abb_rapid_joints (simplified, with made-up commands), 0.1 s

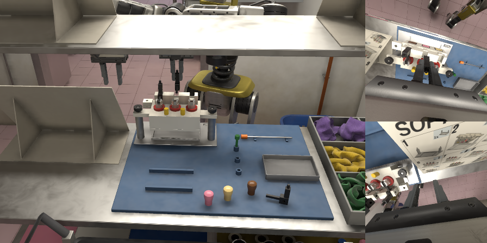R joints 119 37 -109 83 -67 92 23, 493 -205 1111, 0 0 -100, 34 -94 0, 36. L joints 116 11 -95 93 -65 89 -78, 383 -21 1111, 2 1 -100, -37 93 0, 13. Torso joints 431. Base. Camera 1380 448 1637, -77 -35 -54, -40 91 -2
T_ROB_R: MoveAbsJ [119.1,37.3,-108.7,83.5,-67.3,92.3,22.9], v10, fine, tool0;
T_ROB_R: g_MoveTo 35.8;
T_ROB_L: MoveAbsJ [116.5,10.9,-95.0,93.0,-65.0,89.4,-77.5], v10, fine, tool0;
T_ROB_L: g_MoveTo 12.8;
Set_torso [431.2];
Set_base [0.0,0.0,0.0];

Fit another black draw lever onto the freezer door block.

T_ROB_L: MoveAbsJ [115.2,9.9,-95.6,92.9,-66.2,88.4,-78.3], v100, fine, tool0;
T_ROB_L: g_MoveTo 0.0;
